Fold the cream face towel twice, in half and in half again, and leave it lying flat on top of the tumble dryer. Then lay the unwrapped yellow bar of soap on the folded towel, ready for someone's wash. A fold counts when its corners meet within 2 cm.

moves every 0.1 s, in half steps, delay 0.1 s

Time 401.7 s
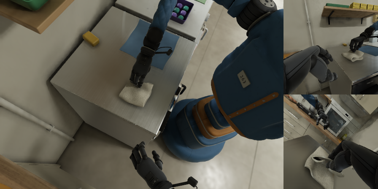C566 R515674338485594468462465414000t517535624i524552625m506550625r487548621e562606437 L524667263503574567584534458042t517482624i526424624m506424624r485424621e617637207

R501420492511500495500
R504420498511500495500
R506418503510500497500
R507420509508500497500
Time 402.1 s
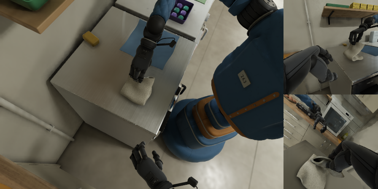C566 R515656337490597477460475412000t517534624i524552625m506550625r487548621e563598437 L524667263503574567584534458042t517482624i526424624m506424624r485424621e617637207

R509422513509500495500
R509426513511500495500e504466496
R507438511510500497500
R507454507510500497500
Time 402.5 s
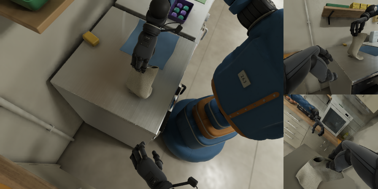C566 R517640340492598484460482410000t517534624i524552625m506550625r487548621e565592438 L524667263503574567584534458042t517482624i526424624m506424624r485424621e617637207

R506474505506500497500
hold
hold
hold
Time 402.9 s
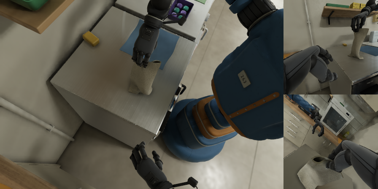C566 R517636341494599487459486410000t517534624i524552625m506550625r487548621e565591437 L524667263503574567584534458042t517482624i526424624m506424624r485424621e617637207

hold
hold
hold
hold
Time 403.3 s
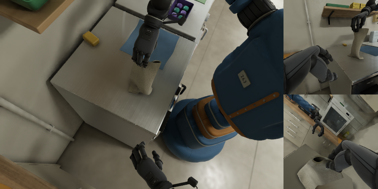C566 R517636341494599487459486410000t517534624i524552625m506550625r487548621e565591437 L524667263503574567584534458042t517482624i526424624m506424624r485424621e617637207

hold
hold
hold
hold
